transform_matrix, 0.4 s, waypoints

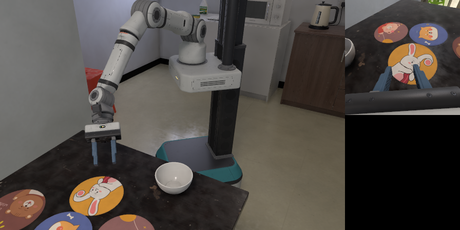R 535 647 816, 3 82 -57, 100 -4 0, 45. Camera 478 1350 1358, -19 -85 -49, -97 22 0
matrix: 0.023 0.999 0.029 0.535 0.568 -0.037 0.822 0.647 0.823 -0.003 -0.568 0.816; gripper: 0.045

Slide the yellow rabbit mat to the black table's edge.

matrix: 0.022 0.999 0.025 0.541 0.702 -0.034 0.711 0.668 0.711 0.002 -0.703 0.796
